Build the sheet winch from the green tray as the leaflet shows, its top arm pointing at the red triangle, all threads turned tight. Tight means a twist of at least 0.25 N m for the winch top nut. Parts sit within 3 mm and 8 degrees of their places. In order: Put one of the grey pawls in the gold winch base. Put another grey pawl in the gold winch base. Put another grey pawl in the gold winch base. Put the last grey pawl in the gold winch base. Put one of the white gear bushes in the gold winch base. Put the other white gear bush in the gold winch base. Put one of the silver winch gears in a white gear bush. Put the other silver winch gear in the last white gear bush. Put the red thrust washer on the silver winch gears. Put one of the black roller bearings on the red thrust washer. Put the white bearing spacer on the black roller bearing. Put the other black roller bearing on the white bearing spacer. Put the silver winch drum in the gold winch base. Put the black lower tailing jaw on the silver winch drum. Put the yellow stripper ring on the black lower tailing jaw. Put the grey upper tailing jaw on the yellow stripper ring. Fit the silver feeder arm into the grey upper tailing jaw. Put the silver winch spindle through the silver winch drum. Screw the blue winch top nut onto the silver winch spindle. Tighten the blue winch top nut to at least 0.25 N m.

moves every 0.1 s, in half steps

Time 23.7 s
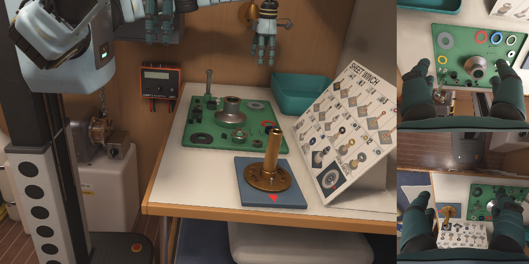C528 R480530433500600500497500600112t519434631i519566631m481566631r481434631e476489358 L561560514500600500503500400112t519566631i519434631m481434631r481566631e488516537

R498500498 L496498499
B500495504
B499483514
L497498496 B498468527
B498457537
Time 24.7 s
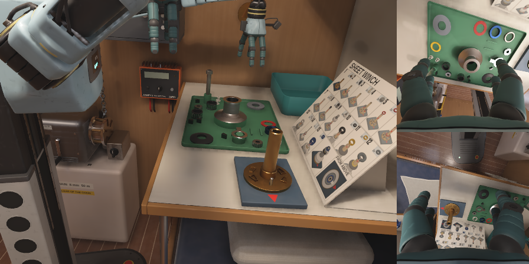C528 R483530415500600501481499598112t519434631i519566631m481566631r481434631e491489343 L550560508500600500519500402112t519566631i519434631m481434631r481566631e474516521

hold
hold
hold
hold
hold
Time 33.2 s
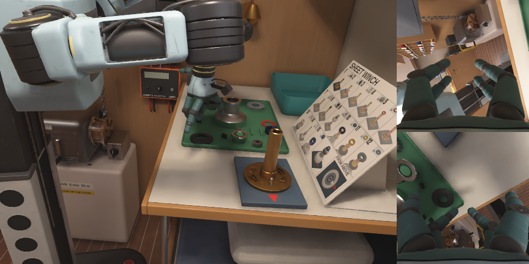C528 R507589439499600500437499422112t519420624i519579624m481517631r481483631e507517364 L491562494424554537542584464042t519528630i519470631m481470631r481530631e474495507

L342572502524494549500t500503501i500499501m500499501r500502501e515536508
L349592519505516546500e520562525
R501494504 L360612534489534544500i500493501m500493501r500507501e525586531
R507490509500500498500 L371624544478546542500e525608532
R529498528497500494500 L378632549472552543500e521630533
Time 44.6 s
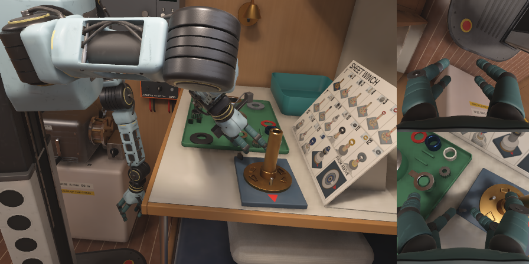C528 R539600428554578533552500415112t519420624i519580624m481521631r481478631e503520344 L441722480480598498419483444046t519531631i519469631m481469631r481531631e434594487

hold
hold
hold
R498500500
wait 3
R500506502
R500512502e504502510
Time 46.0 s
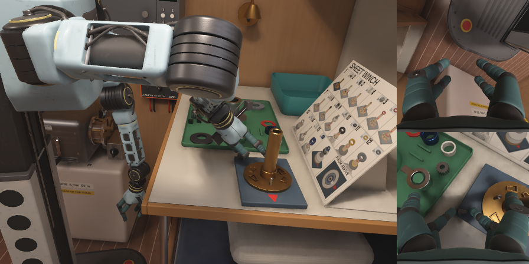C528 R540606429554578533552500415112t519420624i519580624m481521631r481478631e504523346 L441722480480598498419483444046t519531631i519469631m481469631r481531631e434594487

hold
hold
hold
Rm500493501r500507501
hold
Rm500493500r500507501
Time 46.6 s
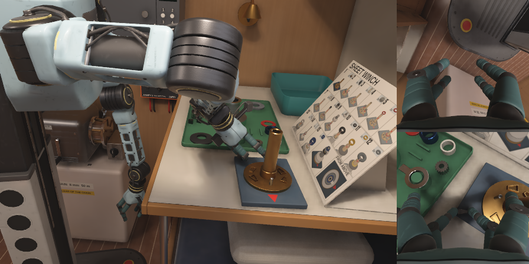C528 R540606429554578533552500415112t519420624i519580624m481517632r481482631e504523346 L441722480480598498419483444046t519531631i519469631m481469631r481531631e434594487

Rm500491499r500509499
Rm500490498r500509499
Rm500490498r500510498
Rm500489497
Rr500510497
R498500500
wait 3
R498488500
R498472500
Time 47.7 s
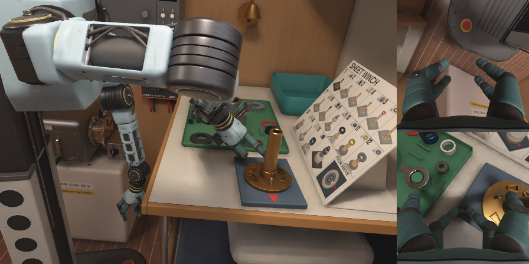C528 R540606429554578533552500415112t519420624i519580624m481514633r481485633e504523346 L441722480480598498419483444046t519531631i519469631m481469631r481531631e434594487

R498434500
R498396498e483434480
R499364494e473416472
R500350488500502500500e465414467
R503360469500510500500e459426458
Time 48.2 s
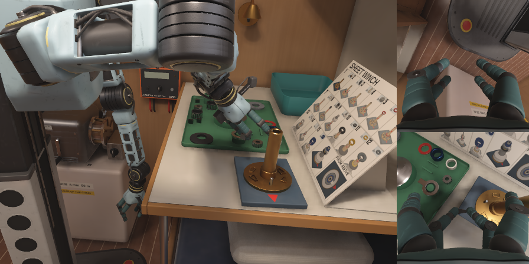C528 R540586428554577533552500415112t519420624i519580624m481514633r481485633e500511341 L441722480480598498419483444046t519531631i519469631m481469631r481531631e434594486

R506386450500522500500
R507450440500544500500
R509516438500566500500
R508562448500582500500
R508584458498590500500e545530578
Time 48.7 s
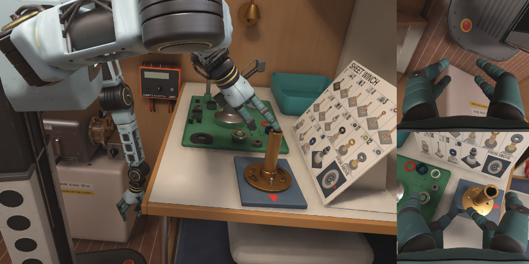C528 R542578417561578515523501403112t519420624i519580624m481514633r481485633e498507338 L441722480480598499419483444046t519531631i519469631m481469631r481531631e434594485

R504594471498592500500
R501596478498590498500
R498592484500578498500
R496580490500562498500
R495558495500540498500
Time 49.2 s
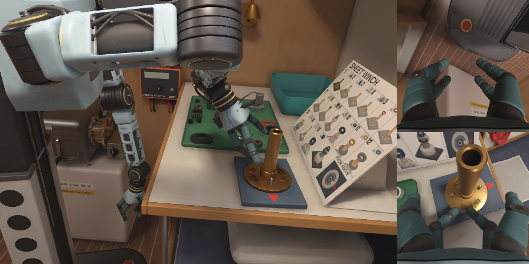C528 R543595411560578481470500405112t519420624i519580624m481514633r481485633e506517356 L441722480480598498419483444046t519531631i519469631m481469631r481531631e434594486

R495536497500522498500
hold
R498508498500504500500
hold
hold
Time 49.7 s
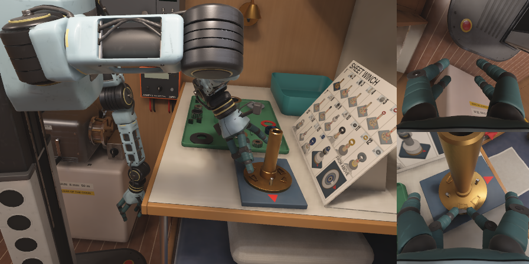C528 R543601411557578473457500410112t519420624i519580624m481514633r481485633e507520359 L441722480480598498419483444046t519531631i519469631m481469631r481531631e434594486

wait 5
R500498498
R503500495500498500500
R507502495
R509504495500496498500
R511506494
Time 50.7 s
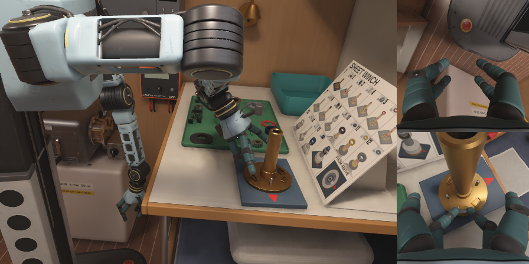C528 R544601410557578474458500409112t519420624i519580624m481514633r481485633e507520359 L441722480480598498419483444046t519531631i519469631m481469631r481531631e434594486

R509508495
R505510495500498500500
R502512498
R500510498
R498508500
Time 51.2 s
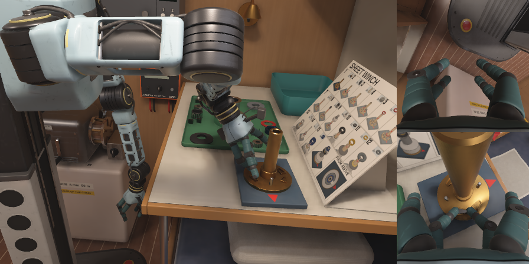C528 R546604409558577474459500409112t519420624i519580624m481514633r481485633e507521358 L441722480480598498419483444046t519531631i519469631m481469631r481531631e434594486

hold
hold
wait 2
Rm500494498r500506498
Rm500508500r500492500
Rm500507499
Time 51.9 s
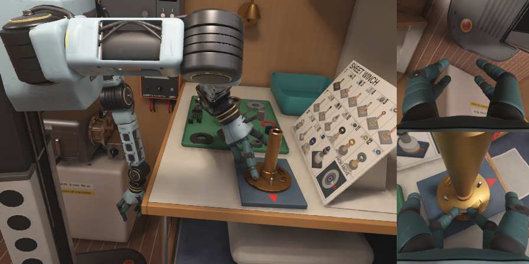C528 R545604409558578474460500409112t519420624i519580624m481515633r481484633e507522359 L441722480480598498419483444046t519531631i519469631m481469631r481531631e434594486

hold
Rm500505499r500496499
Rm500502500r500500499
Rm500500499
Rr500502499
Rr500501499
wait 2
R498488498
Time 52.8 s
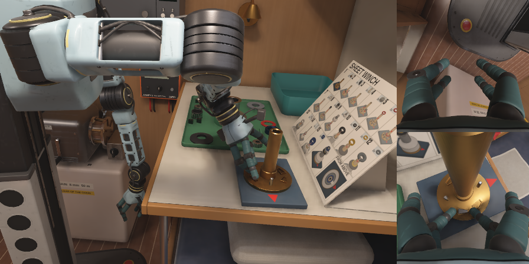C528 R545604409558578474460500409112t519420624i519580624m481521631r481479631e507522359 L441722480480598498419483444046t519531631i519469631m481469631r481531631e434594486

R497476505500498500500
R483458533500490500500
R470448567500478500500
R453450602500462500500e502472550
R443462626500448500500e502476564
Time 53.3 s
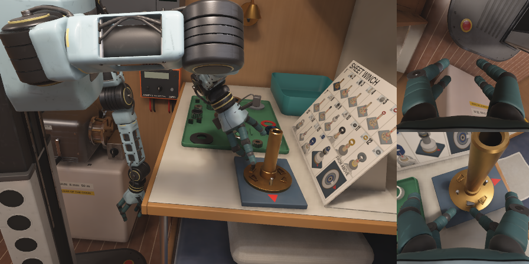C528 R542597418560578481469500405112t519420624i519580624m481521631r481479631e507518362 L441722480480598499419483444046t519531631i519469631m481469631r481531631e434594486

R437476639500438500500 Le503500504
R435486644500428500500
R434492646500422500500
R432496646502418500500
R432498648502416500500
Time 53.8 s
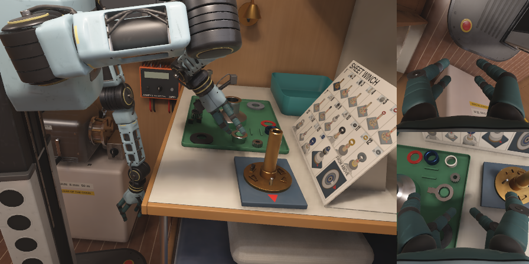C528 R530594448562578510517499401112t519420624i519580624m481521631r481479631e507516375 L441722480480598498419483444046t519531631i519469631m481469631r481531631e435594486

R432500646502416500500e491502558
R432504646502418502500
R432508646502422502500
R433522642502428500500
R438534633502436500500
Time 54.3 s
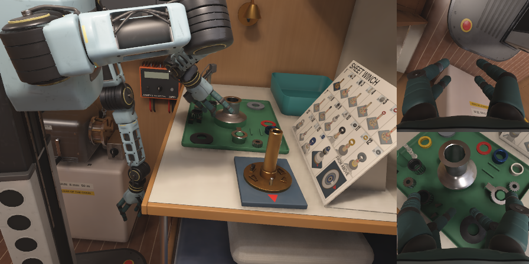C528 R516595478547578541566499425112t519420624i519580624m481521631r481479631e504518389 L441722480480598498419483444046t519531631i519469631m481469631r481531631e435594487

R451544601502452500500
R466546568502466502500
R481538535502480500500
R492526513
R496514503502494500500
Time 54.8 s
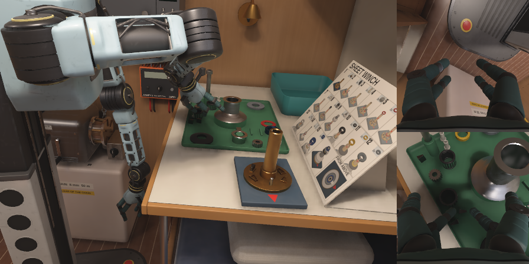C528 R509603493537578551582499442112t519420624i519580624m481521631r481479631e501525398 L441722480480598498419483444046t519531631i519469631m481469631r481531631e435594487

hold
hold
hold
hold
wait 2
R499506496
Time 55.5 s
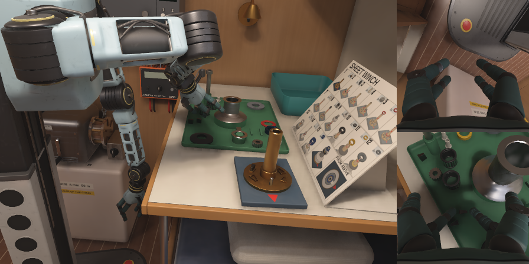C528 R509604493536578552583500443112t519420624i519580624m481521631r481479631e502526398 L441722480480598498419483444046t519531631i519469631m481469631r481531631e435594487

R499514494500498500500
R499522494500496502500
R499526496e498512502
R499524496e499512504
R498518498e499510504
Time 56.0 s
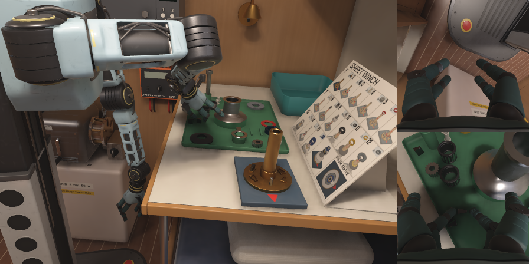C528 R509609492534578552583500445112t519420624i519580624m481521631r481479631e501528398 L441722480480598498419483444046t519531631i519469631m481469631r481531631e435594487

R498510498e498506502
hold
hold
hold
Rm500493500r500507500
Rm500493501
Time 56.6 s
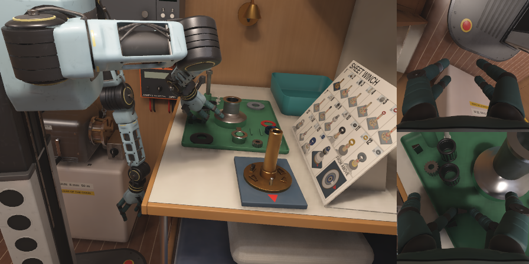C528 R509610492534578552583500445112t519420624i519580624m481519631r481481631e501529398 L441722480480598498419483444046t519531631i519469631m481469631r481531631e435594487

Rm500493501r500508500
Rm500492499r500508499
Rm500491499r500508499
Rm500490498r500508499
Rr500509499
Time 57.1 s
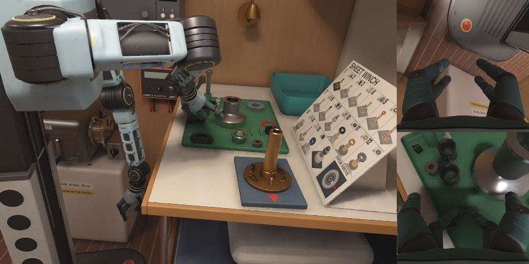C528 R509610492534578552583500445112t519420624i519580624m481515633r481485633e501529398 L441722480480598498419483444046t519531631i519469631m481469631r481531631e435594487

hold
hold
R501490496
R504476485
R517456453502504498500
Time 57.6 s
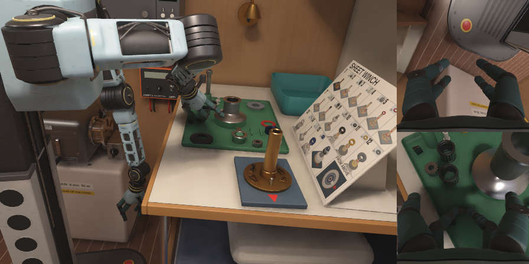C528 R510608491534578552583500445112t519420624i519580624m481515633r481485634e502528397 L441723480480598498419483444046t519531631i519469631m481469631r481531631e435594487

R528438417502508498500
R539428385500514500500
R544426370500516500500e522430381
R547426363500520500500e511430375
R547426361500522500500e498432371
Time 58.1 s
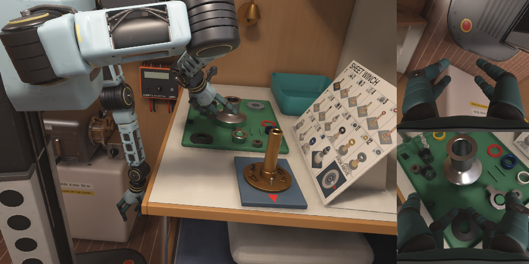C528 R518594468540577549578500437112t519420624i519580624m481515633r481485634e507516377 L441722480480598498419483444046t519531631i519469631m481469631r481531631e434594486

R547426359498524500500e488438368
R547428359498524502500e475442368
R549428359498526500500e463448368
R549428359498526500500e453456370 Le500500498
R547432357498528500500e443466371
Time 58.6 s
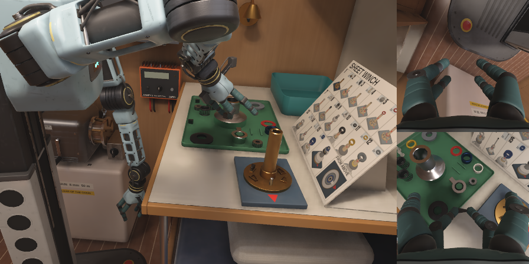C528 R529579440547577542566500425112t519420624i519580624m481515633r481485634e502505350 L441722480480598499419483444046t519531631i519469631m481469631r481531631e435594487

R549436357498528500500e436478372
R548456353500526500500e433512371
R550482355500526502500e436550374
R545528363498524502500e447576395
R540574380498524500500e461592421
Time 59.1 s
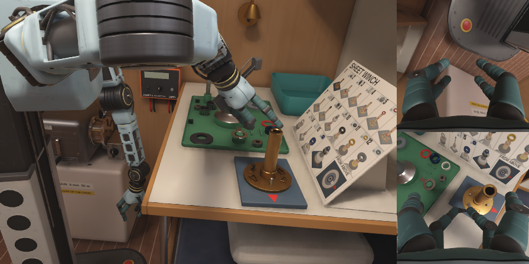C528 R539575411553578534552502415112t519420624i519580624m481515633r481485634e489508325 L441722480480598499419483444046t519531631i519469631m481469631r481531631e434594486

R531614410498522500500e483588456
R519632440498520500500e502576486
R509620466498514500500
R501594484
R497562494500506498500e509538507
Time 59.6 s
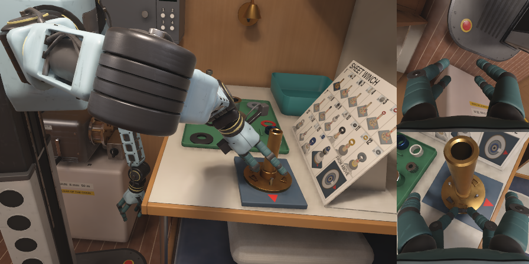C528 R543598401556578527543501409112t519420624i519580624m481515633r481485634e488523320 L441722480480598499419483444046t519531631i519469631m481469631r481531631e434594486

R496536499e505530503
Re502520502
hold
hold
hold
R498498500
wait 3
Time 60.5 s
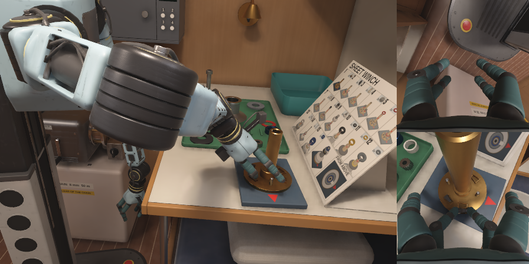C528 R543601401557578526541501409112t519420624i519580624m481515633r481485634e489527320 L441722480480598499419483444046t519531631i519469631m481469631r481531631e434594486

hold
hold
hold
R498498502
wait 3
R500500502500498500500
R505500505500496500500
R507502507498494500500
R509504507498494500500
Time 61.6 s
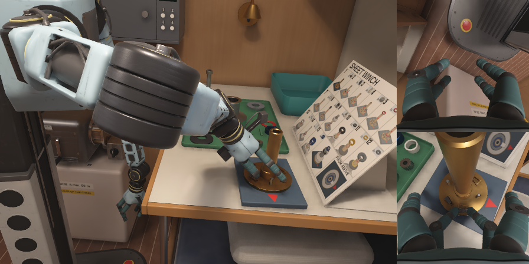C528 R544601402556578527543500410112t519420624i519580624m481515633r481485634e489527321 L441722480480598499419483444046t519531631i519469631m481469631r481531631e434594486

R509506507498494500500
R509506507500494500500
R505510505
R500512502
R498510502
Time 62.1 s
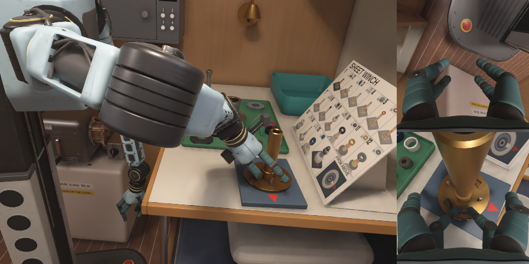C528 R545604403555578529546500411112t519420624i519580624m481515633r481485634e491527322 L441722480480598499419483444046t519531631i519469631m481469631r481531631e434594486

R498508500
hold
hold
hold
Rm500506500r500494500
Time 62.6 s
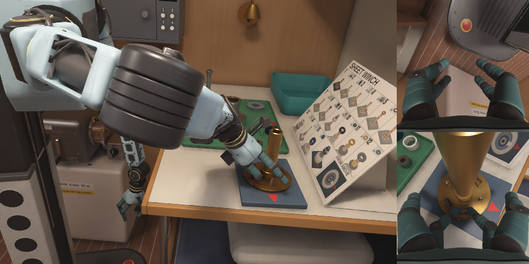C528 R545604402555578529546500411112t519420624i519580624m481515633r481485634e491527322 L441722480480598499419483444046t519531631i519469631m481469631r481531631e434594486

Rm500508500r500492500
hold
Rm500506499r500494499
Rm500501499r500499499
Rr500501498
hold
Rm500499499
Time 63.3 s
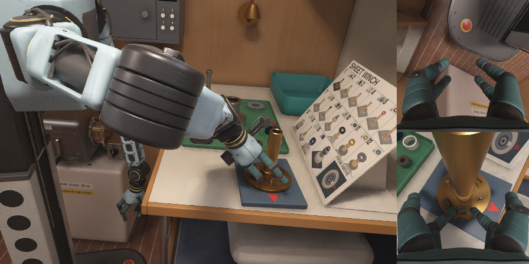C528 R545604402555578529546500411112t519420624i519580624m481521632r481479632e491528322 L441722480480598499419483444046t519531631i519469631m481469631r481531631e434594486

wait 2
R498490502
R496476501498504502500
R485446496497518507500
R472422490494536515500
R459416482492556524500
